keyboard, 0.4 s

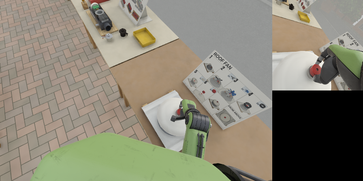R 240 682 222, 0 100 0, 27 0 96, 15, tips 9 27 125, 20 69 125, 6 45 69, -10 41 62. Base. Camera 878, 0 89 46, 100 0 0

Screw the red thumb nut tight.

> z5 thumb 0 -18 3 index -3 17 3
